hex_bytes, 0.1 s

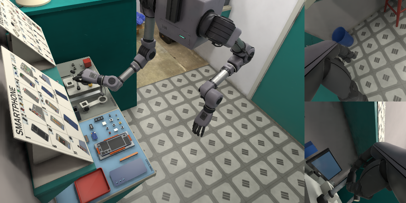R -414 904 1002, -81 48 34, -56 -81 -17, 10, tips 15 29 124, 22 63 125, 5 45 62, -12 43 56, -28 40 50. L 347 1031 777, 31 94 16, 73 -34 59, 96, tips 15 12 123, 26 -105 124, 5 -106 125, -16 -106 122, -40 -102 103. Base. Camera 1857, 4 73 68, 100 -5 0

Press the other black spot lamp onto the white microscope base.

8107E8813800800800FFF800800800800800800800800800800800800800800800800800800800800800000800800800800800800800800800800800800800800800800800800
